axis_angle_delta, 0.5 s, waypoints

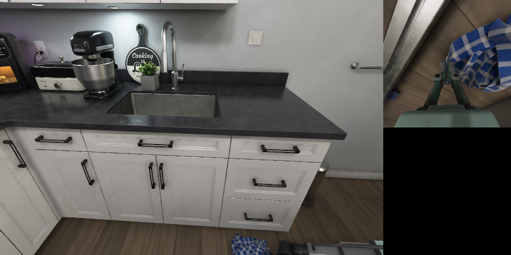R 195 604 35, 0 0 -100, 73 68 0, 3. Base. Camera -340 1095 1314, 87 5 -50, 6 -100 1

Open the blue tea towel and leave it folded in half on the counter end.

position: 0.9 1.1 11.0; rotation: 0.43 -0.83 -0.35 0.4; gripper: 0.4
base: 0.0 0.0 0.0
